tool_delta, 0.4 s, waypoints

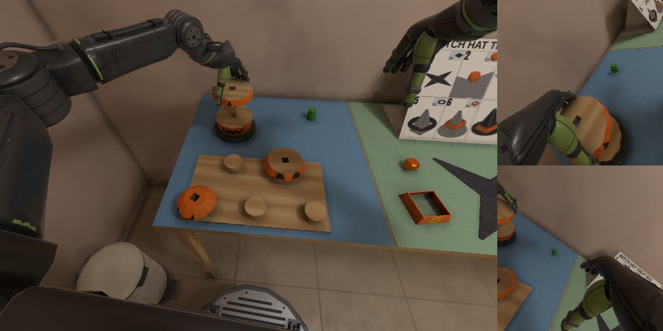R 288 219 375, 0 100 0, 15 0 99, 96, tips 15 -12 123, 21 106 124, 4 106 125, -13 107 122, -28 104 102. L -47 363 566, 8 100 -1, -59 4 -81, 96, tips 15 18 120, 20 -110 121, 4 -113 122, -12 -108 121, -28 -103 102. Base. Camera 515, 0 79 62, 100 0 0

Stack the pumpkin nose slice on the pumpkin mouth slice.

R500500500 L498498531501503500500t497493501i499506503m500505501r501504501
